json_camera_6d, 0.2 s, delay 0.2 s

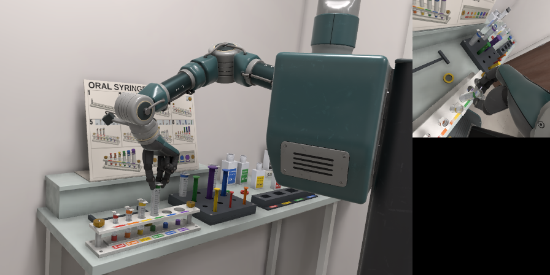R -129 120 908, -2 100 8, 49 -6 87, 16, tips 15 29 124, 24 60 126, 7 59 125, -10 43 56, -22 42 51. Base. Camera 411, 10 -98 -15
{"arm": {"position": [-0.129, 0.120, 0.908], "rotation": [-0.870, -0.057, 0.490, 0.493, -0.064, 0.867], "gripper": 0.016, "thumb": [0.015, 0.029, 0.124], "index": [0.024, 0.060, 0.126], "middle": [0.007, 0.059, 0.125], "ring": [-0.010, 0.043, 0.056], "little": [-0.022, 0.042, 0.051]}, "base": [0.000, 0.000, 0.000]}

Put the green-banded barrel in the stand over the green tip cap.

{"arm": {"position": [-0.130, 0.130, 0.909], "rotation": [-0.870, -0.058, 0.490, 0.493, -0.065, 0.868], "gripper": 0.001, "thumb": [0.017, 0.039, 0.121], "index": [0.023, 0.054, 0.124], "middle": [0.007, 0.057, 0.124], "ring": [-0.010, 0.043, 0.056], "little": [-0.022, 0.042, 0.051]}, "base": [0.000, 0.000, 0.000]}
